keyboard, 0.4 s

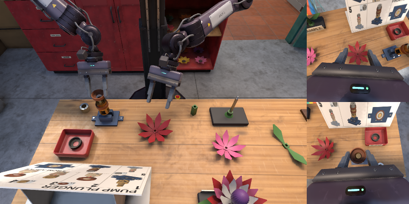R -231 504 463, 0 81 -59, -100 0 -1, 50. L 1 501 411, -27 77 -58, -91 0 42, 61. Base. Camera 678, -3 77 64, 100 4 0

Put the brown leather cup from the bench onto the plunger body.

R> f16 x4
